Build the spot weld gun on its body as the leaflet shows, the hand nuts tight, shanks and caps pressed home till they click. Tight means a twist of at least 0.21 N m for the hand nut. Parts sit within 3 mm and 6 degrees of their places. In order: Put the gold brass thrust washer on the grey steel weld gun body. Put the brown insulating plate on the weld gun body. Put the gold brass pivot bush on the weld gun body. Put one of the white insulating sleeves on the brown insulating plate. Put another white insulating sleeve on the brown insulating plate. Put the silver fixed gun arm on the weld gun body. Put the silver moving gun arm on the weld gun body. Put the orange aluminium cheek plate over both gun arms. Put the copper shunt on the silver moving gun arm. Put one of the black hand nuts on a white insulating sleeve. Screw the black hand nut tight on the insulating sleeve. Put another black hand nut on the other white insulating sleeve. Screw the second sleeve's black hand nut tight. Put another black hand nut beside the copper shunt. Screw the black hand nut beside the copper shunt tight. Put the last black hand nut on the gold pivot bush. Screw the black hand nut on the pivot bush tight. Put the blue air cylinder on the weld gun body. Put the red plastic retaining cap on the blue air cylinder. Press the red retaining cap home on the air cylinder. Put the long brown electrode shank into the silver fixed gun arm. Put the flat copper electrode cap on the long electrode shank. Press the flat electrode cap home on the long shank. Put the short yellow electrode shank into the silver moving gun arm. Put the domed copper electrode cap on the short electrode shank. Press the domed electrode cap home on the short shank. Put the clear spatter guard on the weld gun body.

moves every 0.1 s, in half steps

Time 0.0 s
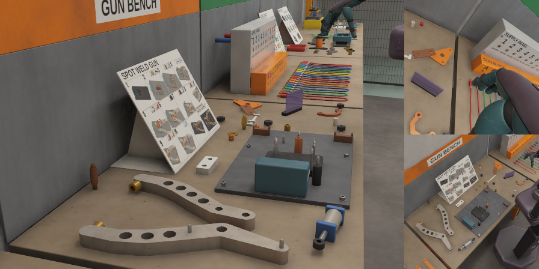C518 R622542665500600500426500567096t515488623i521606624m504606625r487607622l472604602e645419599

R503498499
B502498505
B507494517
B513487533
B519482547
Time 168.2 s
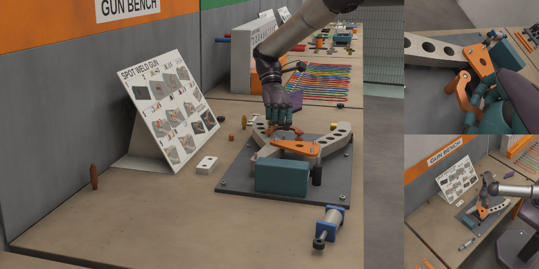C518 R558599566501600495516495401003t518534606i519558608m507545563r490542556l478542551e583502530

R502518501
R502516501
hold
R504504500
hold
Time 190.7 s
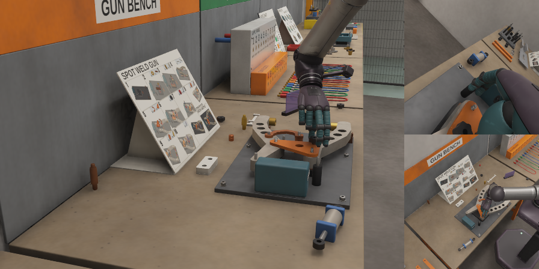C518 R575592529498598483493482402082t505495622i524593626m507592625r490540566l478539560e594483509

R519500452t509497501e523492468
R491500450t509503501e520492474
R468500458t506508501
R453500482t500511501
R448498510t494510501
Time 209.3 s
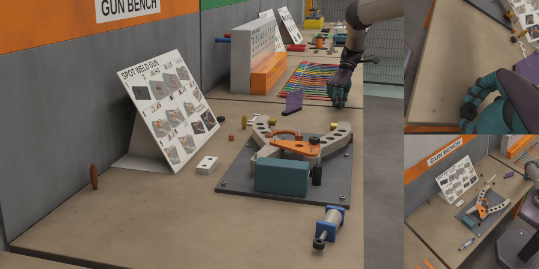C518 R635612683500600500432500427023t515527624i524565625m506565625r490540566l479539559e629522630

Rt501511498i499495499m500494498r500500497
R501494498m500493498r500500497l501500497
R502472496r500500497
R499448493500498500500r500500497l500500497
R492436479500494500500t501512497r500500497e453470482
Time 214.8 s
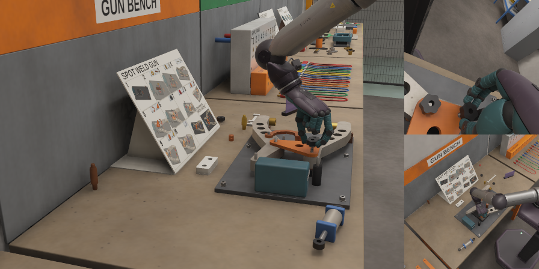C518 R569591523501600499583499444022t515527624i523564625m506564625r490543556l478542551e602486499

R504514502
R504516502
R504512502
hold
Rt501513497i500496499
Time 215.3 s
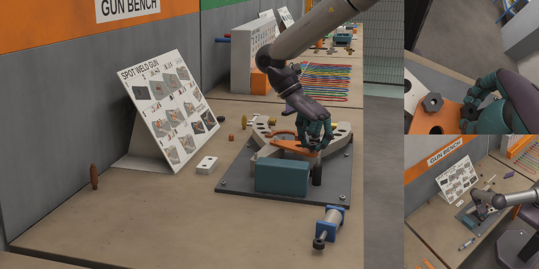C518 R569593523501600498583498444022t515527624i523564625m506564625r490543556l478542551e601487499

Rt502514496m499492497
Rt502516496i499495499
Rt502517495i499494498m499491496
R502500501500502500500
R502500501500520500500m500491497
R502500501500542500500
R502500501501560498500
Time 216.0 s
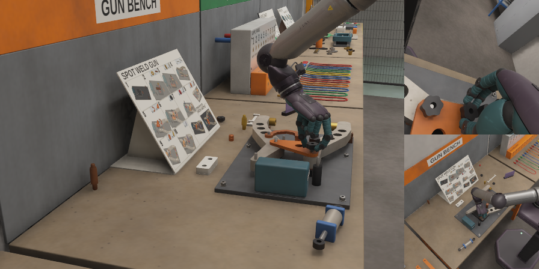C518 R569594523500600498578498437021t515528624i524563625m506564625r490543556l478542551e600487500

R502500501501568498500e492484514
R502500501501570498500t501514497i499495499m500492497
R502500501500570500500t501516496m500491496
R502500501500570500500i499494498
R504500502500568500500
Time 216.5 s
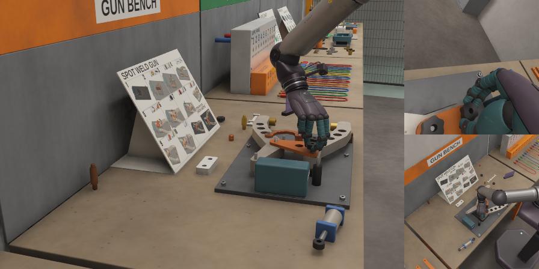C518 R569594523500600498536498407021t515528624i524563625m506564625r490543556l478542551e599482503

R502500501500550500500
hold
Rt502514496i499495499
Rt502516496
hold
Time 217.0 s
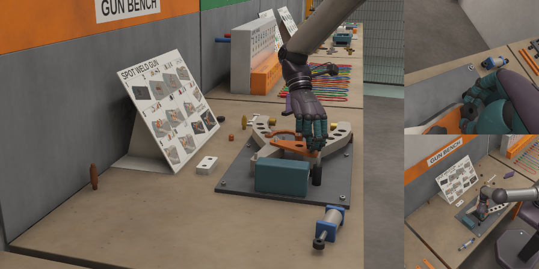C518 R569594523500600498520498402021t515528624i524564625m506564624r490543556l478542551e599480504

Ri499494498
Rt501512497i499495499m500493498
R502498501t500504499i500498499m500497499
Rt500499500i500501500m500501500
Rt500497500i500503500m500503500
Rt500495500i500505500m500505500
Rt500483500i500518500m500517500r500500503l500499504
R504496502t500475499i500526500m500523500r500499504l500499503
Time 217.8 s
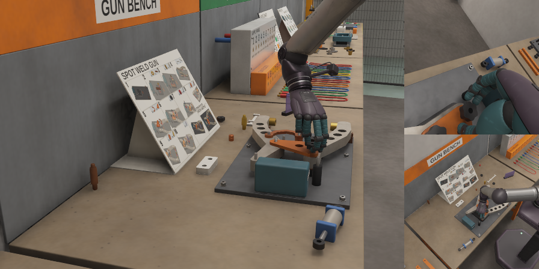C518 R569593523500600498520498402045t515516625i524576625m506576625r490543558l478541553e599479504

R504492502502500501500t500480500m500521500r500498507l501498506
R502488501504500502500l500499503
Ri500503500m500504500r500500503l500500503
Rr500500502l500500502
Rr500500502l501499502
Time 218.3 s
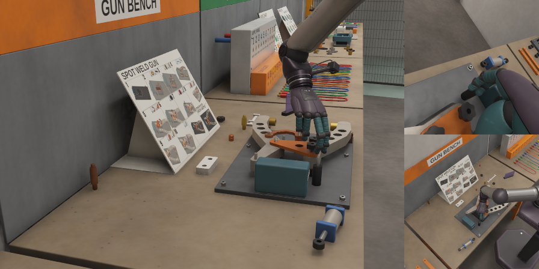C518 R569592523500600500520500402077t515501624i524593625m506592625r490541564l478539558e600478503

Rt500501500l501499502
hold
Rr500499501
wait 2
R488498484488500497500e489512510
R474498465478500495500e480518522
R476496455472500494500
R493494456474500495500
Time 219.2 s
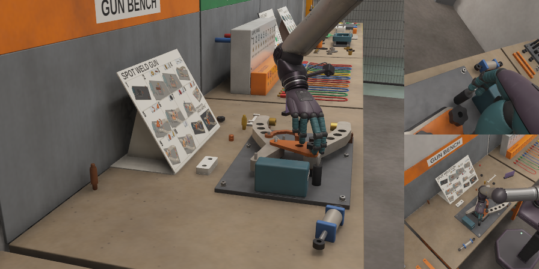C518 R566592518502600491520491402076t515501624i524592625m506592625r490540566l479539559e598480505

R518494479482500496500
R538496504
R551498507
R556498496
R546498475t503502500
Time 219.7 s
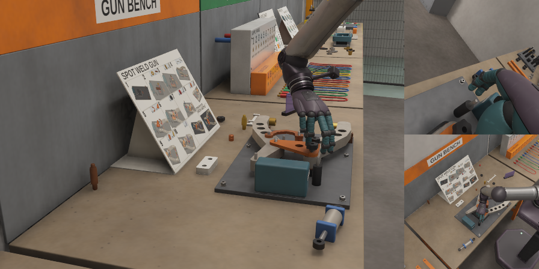C518 R572591516503599484519483403080t512498624i524592625m506592625r490540566l479539559e597479506

R533498455t505504501
R506500448t504506501
R480500452t500508501e512504483
R459500473e500512496
R449500497t494506500e487518510
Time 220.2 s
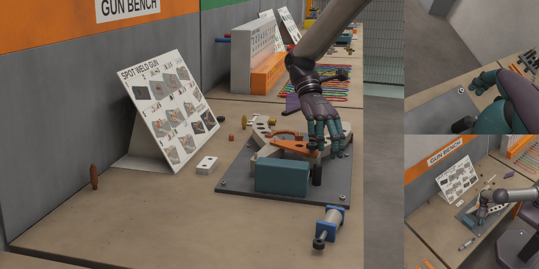C518 R573592508504599484519483403073t522505625i524593625m506592625r490540566l479539559e600478503

R456500526t492501500e480516520
R470500548t491496499e474518528
R497500556t493491499e481510524
R523500552t498487499e489502515
R545500531t502487500e499498502
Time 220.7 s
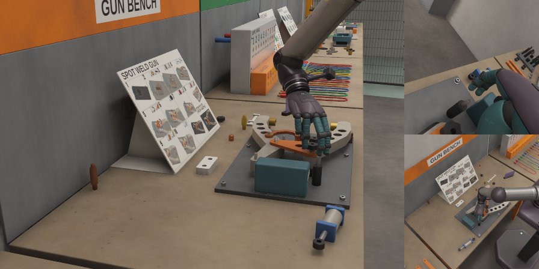C518 R567592513504599483520483403068t509509624i524592625m506592625r490540566l479539559e597480506

R554500506t506490500e509494491
R547500477t508495500e519490478
R532500457t509501501e523490473
R505500450t508504501e519494478
R482500453t504507501e510500487
